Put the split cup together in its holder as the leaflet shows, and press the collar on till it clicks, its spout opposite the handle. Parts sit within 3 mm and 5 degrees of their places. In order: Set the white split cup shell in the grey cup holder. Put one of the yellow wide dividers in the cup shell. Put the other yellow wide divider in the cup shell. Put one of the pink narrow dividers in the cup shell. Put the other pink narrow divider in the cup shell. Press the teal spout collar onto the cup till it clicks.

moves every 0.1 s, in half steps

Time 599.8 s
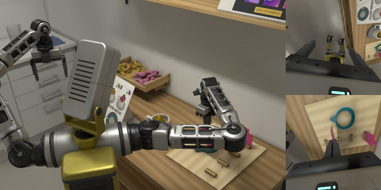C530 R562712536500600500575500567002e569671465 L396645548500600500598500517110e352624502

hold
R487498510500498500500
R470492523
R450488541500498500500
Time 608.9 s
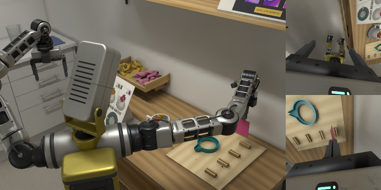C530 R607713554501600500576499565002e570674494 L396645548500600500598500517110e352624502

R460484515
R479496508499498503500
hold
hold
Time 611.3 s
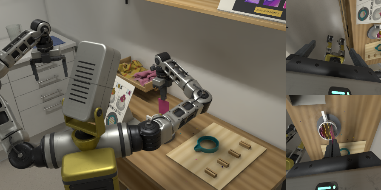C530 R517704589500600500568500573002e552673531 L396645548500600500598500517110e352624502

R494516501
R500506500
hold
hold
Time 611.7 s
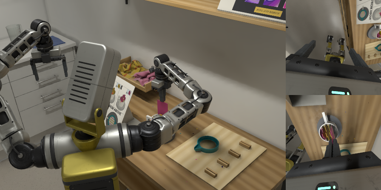C530 R515706590500600500568500573002e552673531 L396645548500600500598500517110e353624502

R506500501
R508498502500498500500
hold
R503500501
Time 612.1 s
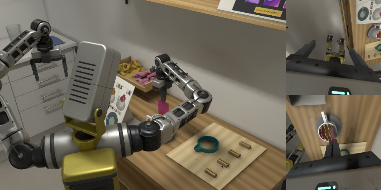C530 R517706590500600500567500574002e552673531 L396645548500600500598500517110e353624502

R500506500
R500512500
R500518500
R500526500
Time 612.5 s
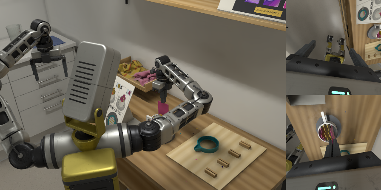C530 R516708590500600500567500574002e552674531 L396645548500600500598500517110e353624502

R500540500
R500550500
R503556501
R503556501
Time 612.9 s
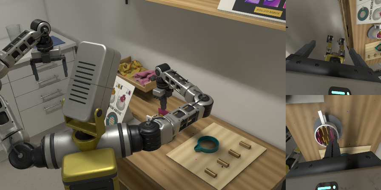C530 R517720590499600500567500574002e554678529 L396645548500600500598500517110e353624502

R503552501
R503544501
R503532501
R501520502
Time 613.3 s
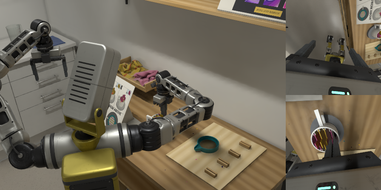C530 R517728590499600500567501574002e554681529 L396645548500600500598500517110e353624502

R501510502
hold
hold
hold
R503500501502500499514
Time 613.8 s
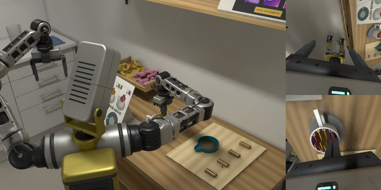C530 R517729590499600500567501574002e554681529 L396645548500600500598500517110e353624502

R503500501502500499508
hold
hold
R497492499
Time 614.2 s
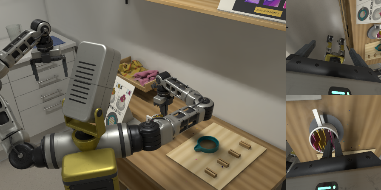C530 R517730590500600501567500574010e554681528 L396645548500600500598500517110e353624502

R498476501
R508460495500498500500
R531448481497492499500
R553458467500486500505e531480462
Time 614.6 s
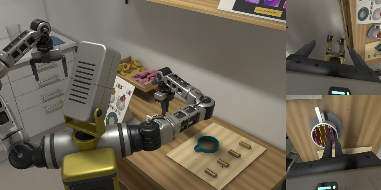C530 R520722588500600500565500576010e556679527 L396645548500600500598500517110e353624502

R571494456500482500500
R580526448500478500518
R581538445500474500500
R580536443500474500517
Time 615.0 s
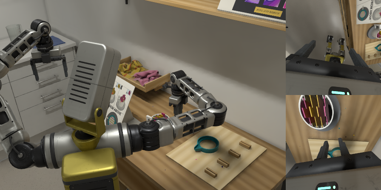C530 R536724577500600501552500586033e565678511 L396645548500600500598500517110e353624502

R582536442498476501500
R582536442497476499516
R583536444499476498500
R583534448500476500500
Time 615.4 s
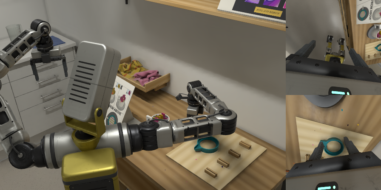C530 R554732565500600500535500594066e570676494 L396645548500600500598500517110e353624502

R578532451500480500500
R563532458500488500500
R540530473500494500500
R520524487
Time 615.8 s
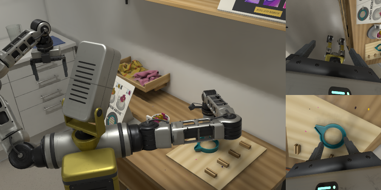C530 R568739556500600500525500597066e571673485 L396645548500600500598500517110e353624502

R507514496
hold
hold
R500508500
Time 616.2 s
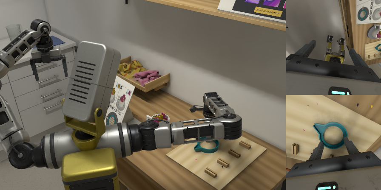C530 R569741555500600500525500597066e571673484 L396645548500600500598500517110e353624502

R500520500
R500532500
R497538499
R497534499
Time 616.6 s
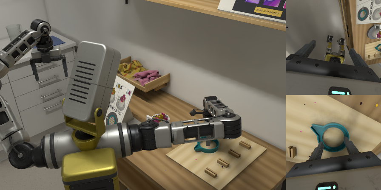C530 R569748555500600500525500597066e571674486 L396645548500600500598500517110e353624502

R499524498500500500521
R500514500
R500508500
hold
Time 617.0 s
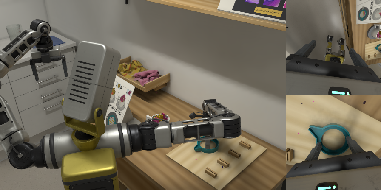C530 R569751555500600500525500597081e571674486 L396645548500600500598500517110e353624502

hold
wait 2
R500492500
R499472498502498499500
R492446503502488499500e502502487
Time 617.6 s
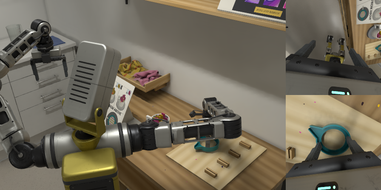C530 R569748555500600500524500597081e571673485 L396645549500600500598500517110e353624502

R482432509500474500500
R469436519500456500500
R456446525500444500500
R458464524500452500500
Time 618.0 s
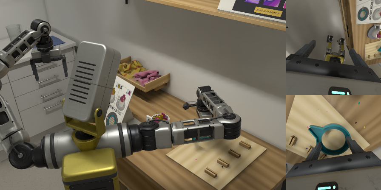C530 R561733559500600501489499599081e571674487 L396645548500600500598500517110e353624502

R468480517500468500500
R482492509500484500500
hold
hold
hold
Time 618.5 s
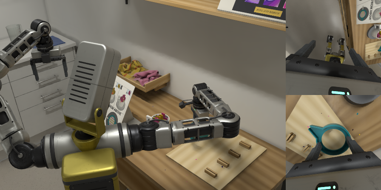C530 R558732561500600500479500598081e571675489 L396645548500600500598500517110e353624502

R486492508500486500500
R470484516500468500500
R449476527500450500500
R434470534498434501500
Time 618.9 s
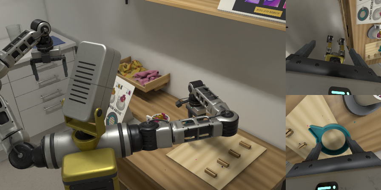C530 R553729563500600500463500593081e570676494 L396645548500600500598500517110e353624502

R423464539497426499500
R417460540500424500500
R418460542500422500500e476500571
R422462541500422500500e472496572
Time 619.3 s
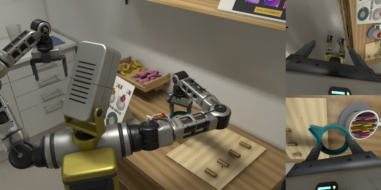C530 R534720573500600500414501552081e566677510 L396645548500600500599500517110e352624502

R422464541500422500500e465496573
R422470541500426500500e462496571
R427488538500440500500
R436510530500456500500
